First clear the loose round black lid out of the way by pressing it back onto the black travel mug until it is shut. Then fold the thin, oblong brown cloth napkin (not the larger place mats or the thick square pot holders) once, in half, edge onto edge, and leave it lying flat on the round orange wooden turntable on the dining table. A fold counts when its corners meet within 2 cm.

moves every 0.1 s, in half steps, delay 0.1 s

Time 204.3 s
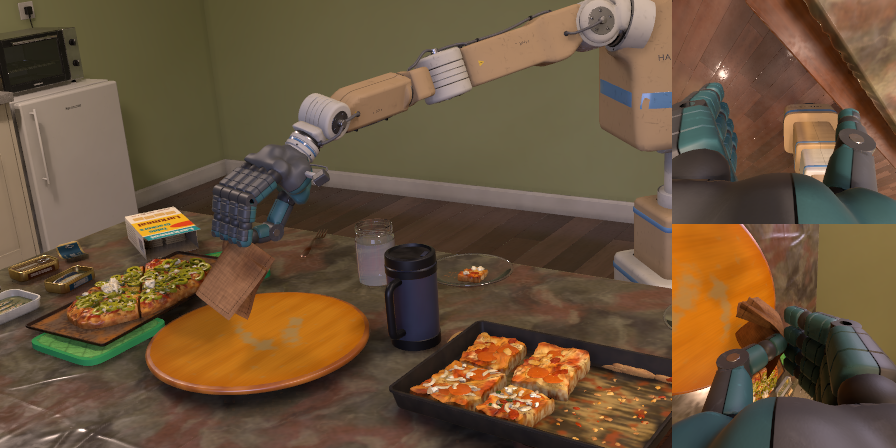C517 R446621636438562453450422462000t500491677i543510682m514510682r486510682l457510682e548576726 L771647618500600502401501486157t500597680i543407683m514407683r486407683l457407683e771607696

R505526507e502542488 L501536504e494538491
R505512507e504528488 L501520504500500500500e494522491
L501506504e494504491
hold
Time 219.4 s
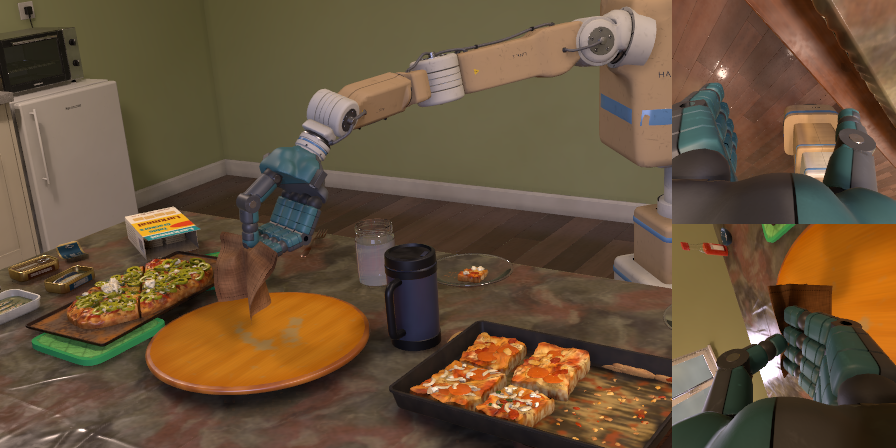C517 R451623638439567458555574538000t500491677i543511682m514511682r486511682l457511682e546577730 L771653618500600502401501487157t500597680i543407683m514407683r486407683l457407683e771613695

R494506496493500514500
hold
R502498506
hold
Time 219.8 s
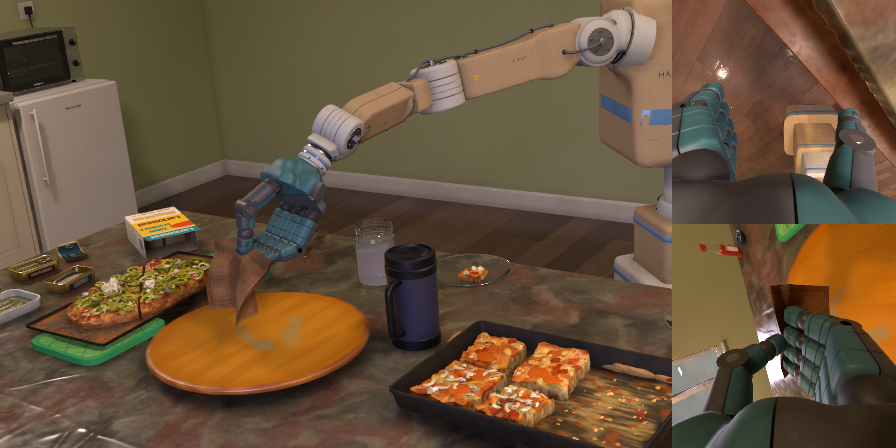C517 R450625637436562456551578536000t500491677i543511682m514511682r486511682l457511682e546580731 L771653618500600502401501487157t500597680i543407683m514407683r486407683l457407683e771613695

hold
hold
hold
R505494507
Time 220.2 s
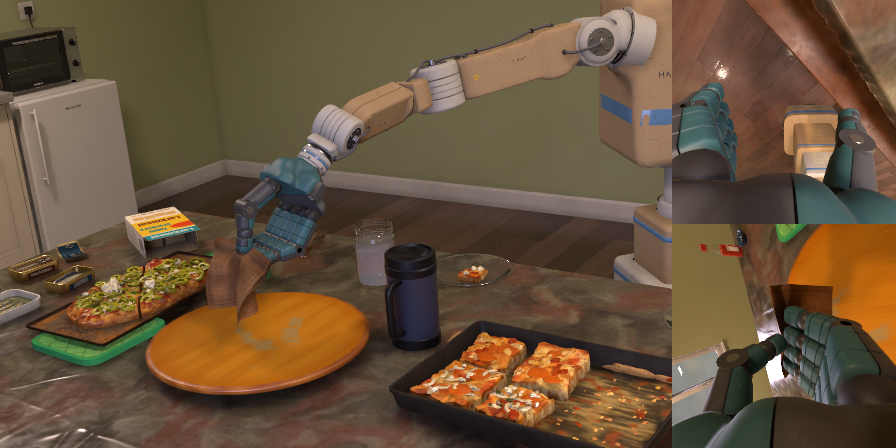C517 R450625637436562455551578536000t500491677i543511682m514511682r486511682l457511682e546580731 L771653618500600502401501487157t500597680i543407683m514407683r486407683l457407683e771613695

R506494509
hold
hold
hold
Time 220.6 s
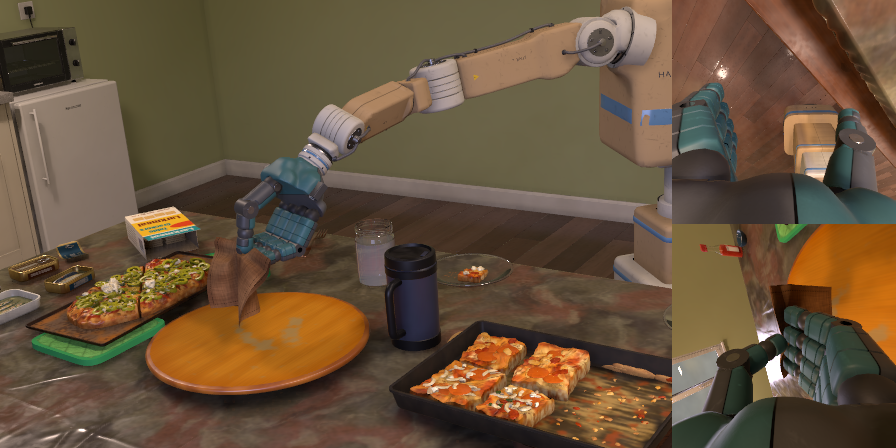C517 R450625637436562455551578536000t500491677i543511682m514511682r486511682l457511682e545579732 L771653618500600502401501487157t500597680i543407683m514407683r486407683l457407683e771613695

hold
hold
hold
hold
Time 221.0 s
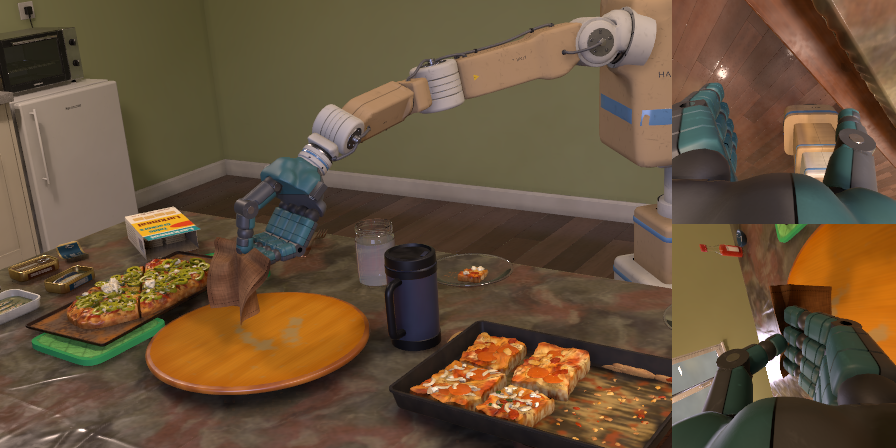C517 R450625637436562456551578536000t500491677i543511682m514511682r486511682l457511682e545579732 L771653618500600502401501487157t500597680i543407683m514407683r486407683l457407683e771613695

hold
hold
hold
hold
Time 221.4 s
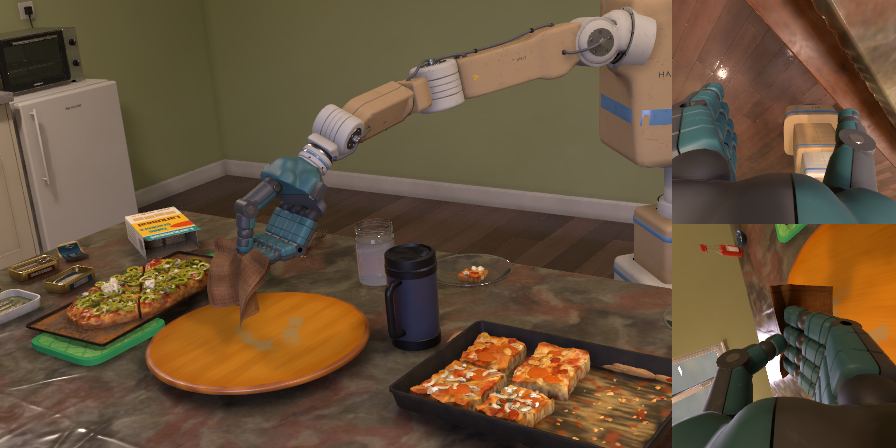C517 R450625637436562456551578536000t500491677i543511682m514511682r486511682l457511682e545579732 L771653618500600502401501487157t500597680i543407683m514407683r486407683l457407683e771613695

hold
hold
hold
hold
hold
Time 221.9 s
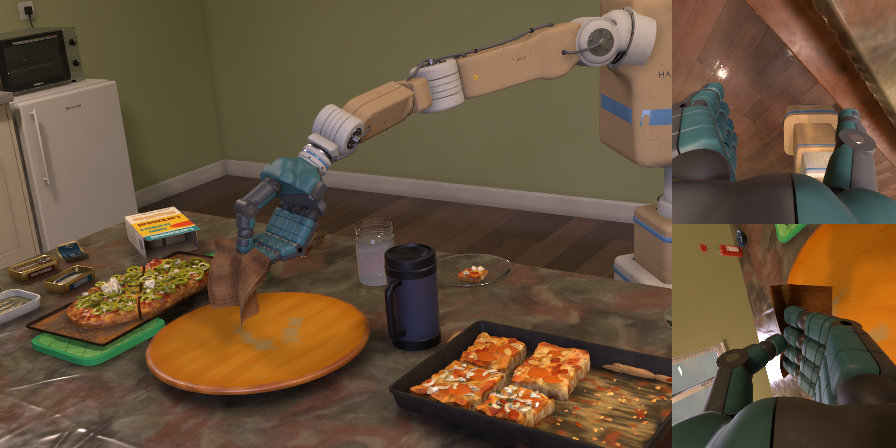C517 R450625637436562455551578536000t500491677i543511682m514511682r486511682l457511682e545579732 L771653618500600502401501487157t500597680i543407683m514407683r486407683l457407683e771613695

hold
hold
hold
hold
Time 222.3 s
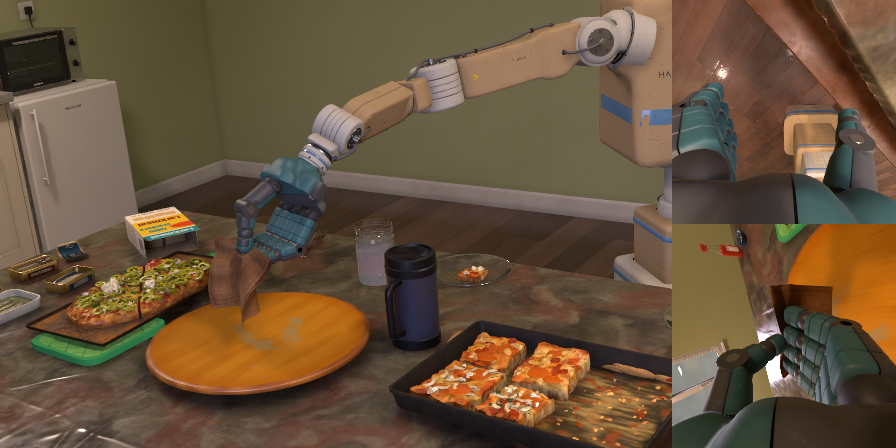C517 R450625637436562455551578536000t500491677i543511682m514511682r486511682l457511682e545579732 L771653618500600502401501487157t500597680i543407683m514407683r486407683l457407683e771613695

hold
hold
hold
hold
